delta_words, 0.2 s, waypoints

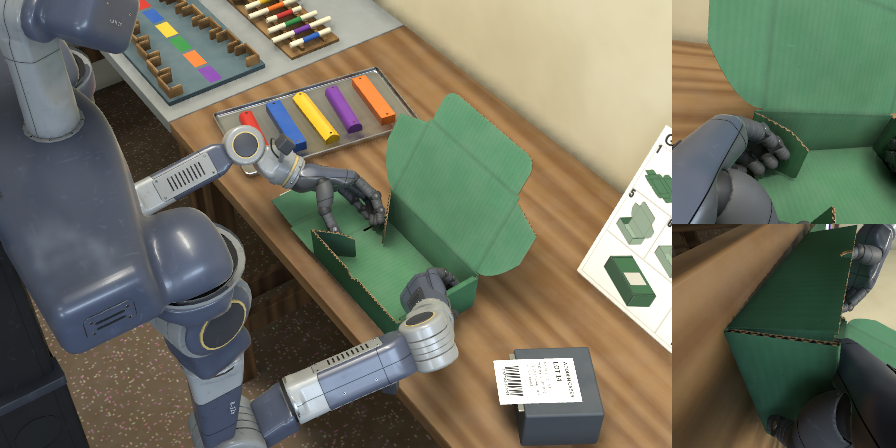R 137 1234 1045, 58 68 45, -58 -5 82, 3, tips 15 37 123, 18 55 123, 5 55 124, -12 55 121, -28 55 109. L 1 1203 1203, 44 64 -64, -83 1 -56, 60, tips 15 -9 124, 21 -84 125, 4 -84 125, -12 -85 122, -27 -87 109. Base. Camera 1259, -2 70 71, 100 3 0

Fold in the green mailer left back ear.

R left 1 down 11 tipaway 1 tipright 1 close 3t505537480i502485493m500490495r501495499l500499500 L right 1 down 1 open 1t501500500i500499501r500500500l500501500 B500500500
